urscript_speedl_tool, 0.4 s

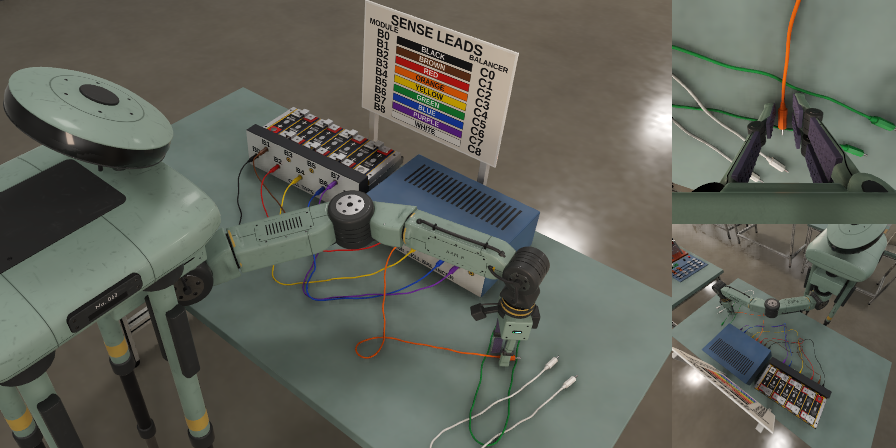R 353 1119 852, 0 100 0, 6 0 100, 22. Base. Camera 1138, 0 67 75, 100 0 0

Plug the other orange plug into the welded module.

speedl(in_tool([0.000, 0.001, 0.001, 0.00, 0.00, 0.00]), a=5)
rq_move(255)
set_base([0.000, 0.000, 0.000])
